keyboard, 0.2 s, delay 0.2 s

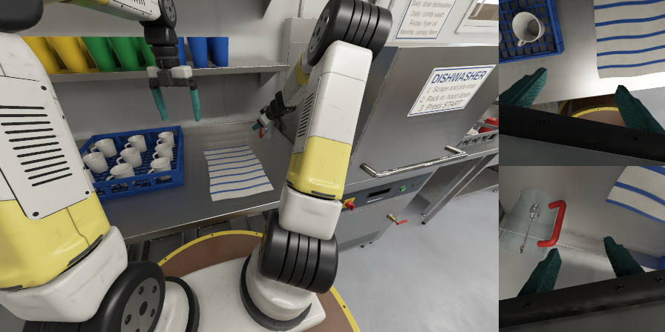R 53 362 854, -33 63 70, -69 34 -63, 65. L -225 206 548, 0 100 0, 100 0 -9, 101. Camera 516, 0 60 80, 100 0 0

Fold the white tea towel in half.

R> a7 f12 s25 k5 q10 l6 z18 L> d7 f39 w17 e11 x8
